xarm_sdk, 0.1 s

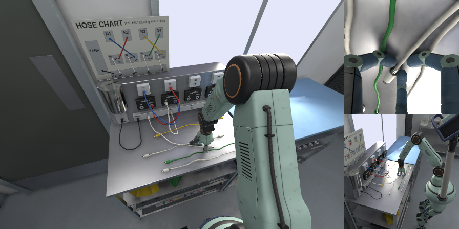R 406 -105 1, -3 -10 -99, 96 -27 0, 20, tips 0 -18 133, 15 9 132, -15 9 133. Base. Head -15 45. Camera 50 189 696, 68 -18 -71, -26 -97 0
arm.set_servo_cartesian([406.0, -105.2, 1.4, -179.8, 6.0, 74.5])
arm.set_gripper_position(118)
arm.move_thumb(0.0, -18.2, 132.8)
arm.move_index(15.4, 8.6, 132.4)
arm.move_middle(-15.3, 8.8, 132.6)
base.move(0.0, 0.0, 0.0)
head.move(-15.0, 44.9)

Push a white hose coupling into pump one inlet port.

arm.set_servo_cartesian([405.5, -105.6, 0.5, -179.6, 6.2, 74.5])
arm.set_gripper_position(104)
arm.move_thumb(0.0, -15.6, 132.8)
arm.move_index(13.4, 8.0, 132.7)
arm.move_middle(-13.2, 7.7, 132.7)
head.move(-15.1, 44.9)
